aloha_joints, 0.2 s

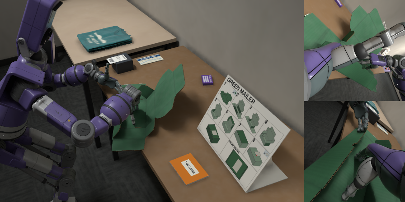R joints 87 39 -55 94 86 -74 -46, 521 -90 798, 4 -3 -100, 3 100 -3, 96, tips 15 -12 123, 21 104 125, 5 105 125, -13 107 122. L joints 23 28 -1 126 79 -52 54, 429 72 865, -3 -100 -8, -95 1 30, 79, tips 123 -11 37, 22 -106 124, 4 -105 126, -12 -103 122. Torso joints 329. Base. Camera 475 -1444 1818, 9 82 -57, 99 -15 -7
[0.400, 0.485, -0.010, 2.196, 1.387, -0.899, 0.946, 0.82, 0.123, -0.011, 0.037, 0.022, -0.106, 0.124, 0.004, -0.105, 0.126, -0.012, -0.103, 0.122, 1.514, 0.672, -0.957, 1.638, 1.500, -1.293, -0.803, 1.00, 0.015, -0.012, 0.123, 0.021, 0.104, 0.125, 0.005, 0.105, 0.125, -0.013, 0.107, 0.122, 0.329, 0.000, 0.000, 0.000]

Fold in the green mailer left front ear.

[0.388, 0.506, 0.023, 2.170, 1.535, -0.919, 0.766, 0.82, 0.123, -0.011, 0.038, 0.022, -0.105, 0.124, 0.004, -0.104, 0.126, -0.013, -0.107, 0.122, 1.517, 0.666, -0.972, 1.632, 1.489, -1.307, -0.801, 1.00, 0.015, -0.013, 0.123, 0.021, 0.106, 0.125, 0.007, 0.104, 0.127, -0.013, 0.107, 0.122, 0.329, 0.000, 0.000, 0.000]
